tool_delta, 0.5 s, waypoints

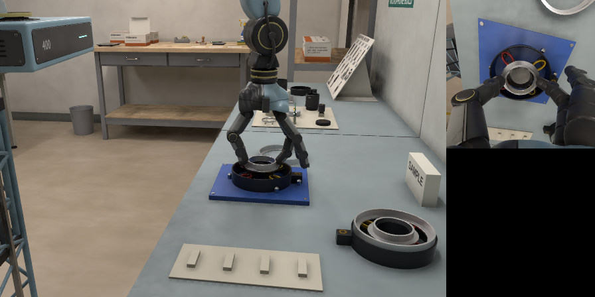R 89 339 938, 0 100 0, 100 0 0, 62, tips 0 -44 176, 30 95 176, 0 42 178, -30 95 176. Base. Camera 413, 0 32 95, 100 1 0

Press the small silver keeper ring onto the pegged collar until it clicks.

R500499508499501499486t500512498i500500500m500481496r500500500 B500500500
